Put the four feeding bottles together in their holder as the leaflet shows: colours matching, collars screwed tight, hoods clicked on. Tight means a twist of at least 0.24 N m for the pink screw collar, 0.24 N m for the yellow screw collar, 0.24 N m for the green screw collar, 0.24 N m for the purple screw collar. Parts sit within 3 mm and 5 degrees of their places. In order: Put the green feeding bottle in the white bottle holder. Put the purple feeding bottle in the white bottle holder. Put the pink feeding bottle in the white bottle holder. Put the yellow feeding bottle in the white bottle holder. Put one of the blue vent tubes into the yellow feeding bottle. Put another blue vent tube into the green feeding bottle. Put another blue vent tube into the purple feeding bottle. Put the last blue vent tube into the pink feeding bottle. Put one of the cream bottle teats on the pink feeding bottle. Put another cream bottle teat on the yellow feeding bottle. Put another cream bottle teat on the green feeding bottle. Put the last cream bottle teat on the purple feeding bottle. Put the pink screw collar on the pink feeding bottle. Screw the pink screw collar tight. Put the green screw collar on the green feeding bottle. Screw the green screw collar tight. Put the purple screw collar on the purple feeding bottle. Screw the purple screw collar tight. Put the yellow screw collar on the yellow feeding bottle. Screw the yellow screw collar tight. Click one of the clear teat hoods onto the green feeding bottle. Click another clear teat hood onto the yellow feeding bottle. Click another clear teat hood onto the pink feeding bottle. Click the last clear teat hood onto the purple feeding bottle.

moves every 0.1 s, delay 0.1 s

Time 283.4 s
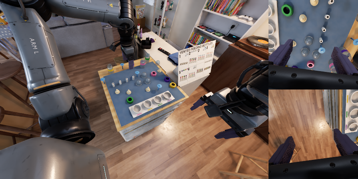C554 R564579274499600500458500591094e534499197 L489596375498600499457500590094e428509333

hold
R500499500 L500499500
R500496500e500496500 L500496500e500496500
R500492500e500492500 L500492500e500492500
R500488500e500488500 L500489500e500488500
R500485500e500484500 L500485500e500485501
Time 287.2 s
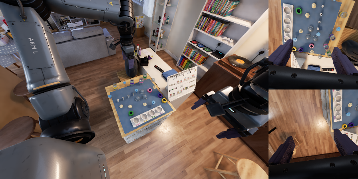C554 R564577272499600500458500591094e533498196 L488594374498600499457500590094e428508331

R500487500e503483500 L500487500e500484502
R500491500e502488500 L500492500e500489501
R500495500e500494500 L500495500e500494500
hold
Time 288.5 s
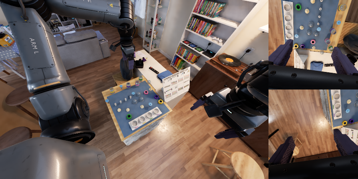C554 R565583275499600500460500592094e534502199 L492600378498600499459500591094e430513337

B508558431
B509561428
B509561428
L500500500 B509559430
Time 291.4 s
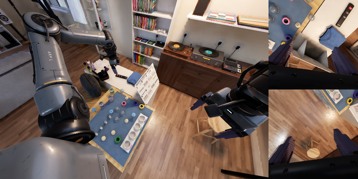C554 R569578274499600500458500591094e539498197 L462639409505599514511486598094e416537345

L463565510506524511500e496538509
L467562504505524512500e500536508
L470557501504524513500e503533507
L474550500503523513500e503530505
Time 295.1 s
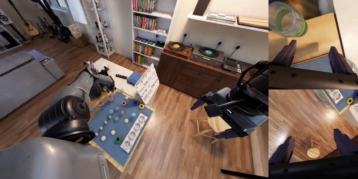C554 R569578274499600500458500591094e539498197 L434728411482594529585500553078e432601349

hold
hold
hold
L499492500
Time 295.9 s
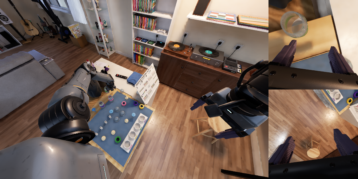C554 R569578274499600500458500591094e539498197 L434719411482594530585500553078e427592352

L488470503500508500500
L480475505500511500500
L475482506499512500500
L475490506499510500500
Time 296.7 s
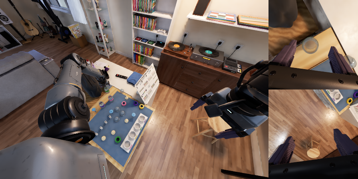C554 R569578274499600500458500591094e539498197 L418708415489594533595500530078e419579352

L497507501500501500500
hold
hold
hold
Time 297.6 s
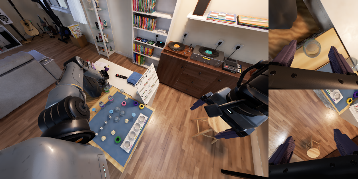C554 R569578274499600500458500591094e539498197 L417713415490594533596500529078e421584351

L500523500
L500519500
L500514501501500500500
L500510501
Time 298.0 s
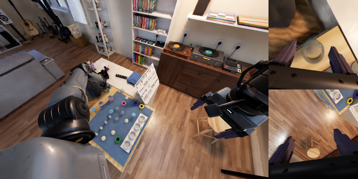C554 R569578274499600500458500591094e539498197 L417723415490594533596500529078e424595349

L500507500
L500506500
hold
hold
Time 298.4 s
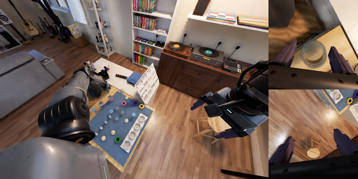C554 R569578274499600500458500591094e539498197 L417726415490594534596500529078e426600348

hold
L500500500500500500466
hold
hold
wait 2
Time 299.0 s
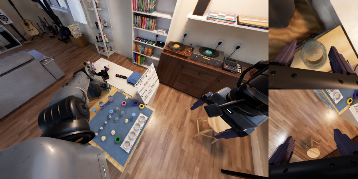C554 R569578274499600500458500591094e539498197 L417727415490594534596500529075e426600348

hold
hold
hold
L500498500
L500491500
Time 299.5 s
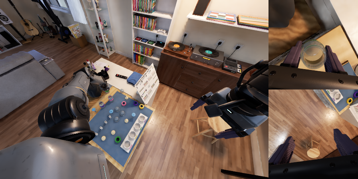C554 R569578274499600500458500591094e539498197 L417727415490594534596500529052e426600348

L500482501
L502472499
L506466494
L513464485499500500500
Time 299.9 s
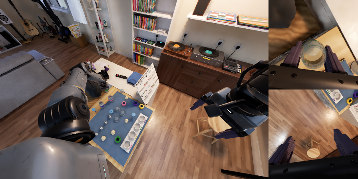C554 R569578274499600500458500591094e539498197 L418719415490593534596500529052e423591350

L521465477
L527470470498500499500
L530476465
L533482463498500500500
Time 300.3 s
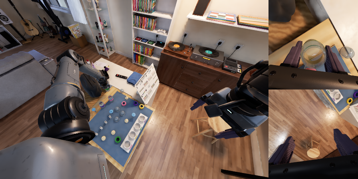C554 R569578274499600500458500591094e539498197 L426704406490594533596500529052e417572351

L534487462498500500500
L535489461498500499500
L535491460
L535494461498500500500
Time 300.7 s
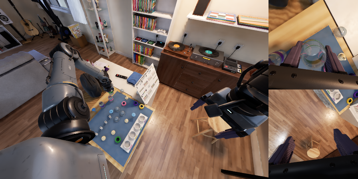C554 R569578274499600500458500591094e539498197 L443696387491595531596499529052e416564351

L536497461
L536499461498500500500
L536500460
L536500461498500499500
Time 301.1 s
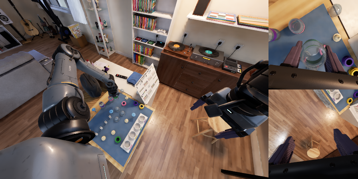C554 R569578274499600499458500591094e539498197 L457695372491595529596500529052e417567352

L535501461
L534501461498500500500
L535502460e523532503
L534504460499500500500e528534502
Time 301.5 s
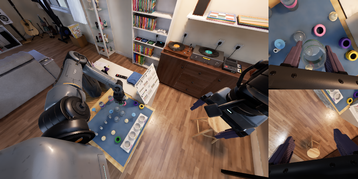C554 R569578274499600499458500591094e539498197 L473695354492596526596500529052e423578353

L535506460499500499500e532536499
L534507460498499500500
L535508461498500500500
L535509461499500500500
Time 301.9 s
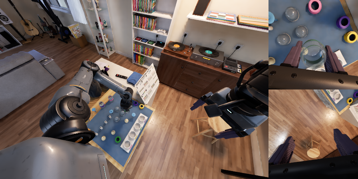C554 R569578274499600499458500591094e539498197 L489697336493597524596500529052e436594353

L534510460499500500500e547528491
L531510462499500500500e551516492
L528510468499500500500e549509492
L522512474e540506492
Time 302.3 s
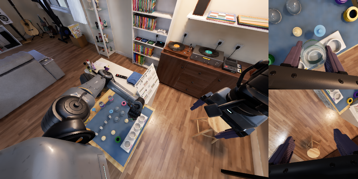C554 R569578274499600499458500591094e539498197 L505702318493597523596500529052e462607348

L516512481e530504492
L511510488e520502494
L508508492e513501496
L504507496e509500498
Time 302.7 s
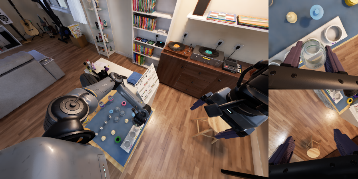C554 R569578274499600499458500591094e539498197 L512707310493597522596500529052e473609345

L501506499e505498500
L500503500
hold
hold
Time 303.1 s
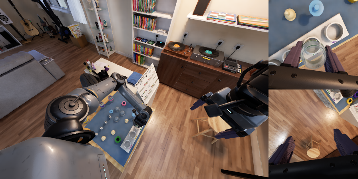C554 R569578274499600500458500591094e539498197 L513709310493597522596500529052e474608345

hold
L500501500
L501503499
L501505499
L501505499
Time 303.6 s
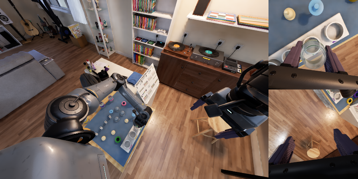C554 R569578274499600500458500591094e539498197 L513710309493597522596500529052e474609345

L500505500
L500506500
L500506500
L500505500
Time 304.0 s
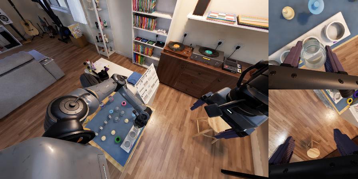C554 R569578274499600500458500591094e539498197 L513713309493597522596500529052e475610344

L500505500
L500505500
L500505500501500500500
L500504500502500501500
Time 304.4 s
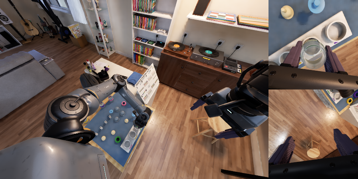C554 R569578274499600500458500591094e539498197 L513715309493597522596500529052e475611343

L500503499504500501500
L501503499505500501500
L501504498506500502500
L501504498505500502500e516505489
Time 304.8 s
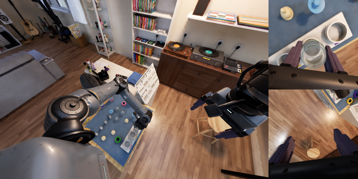C554 R569578274499600500458500591094e539498197 L513717309491596528596500529052e478613341

L501503498505500501500e516502491
L500503499
L500505499e508500496
L499505499e507499497
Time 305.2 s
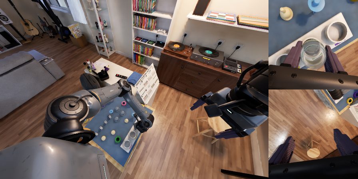C554 R569578274499600499458500591094e539498197 L513719308490594534596500529052e484615337

L501504499500500500500
L500504500
L500505500
L500505500
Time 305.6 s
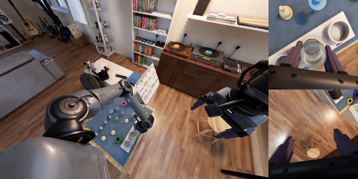C554 R569578274499600500458500591094e539498197 L514721308490594534596500529052e485615336

L500505500
L500505501
L500500500
hold
hold
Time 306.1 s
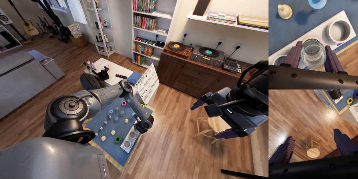C554 R569578274499600500458500591094e539498197 L514722308490594534596500529052e485615336

hold
hold
hold
L500500500500500500526
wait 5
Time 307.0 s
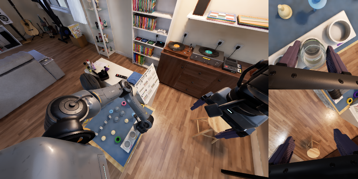C554 R569578274499600500458500591094e539498197 L514721308490594534596500529069e485615336

hold
L500495500
L500486500e504492504
L501476501e510483507
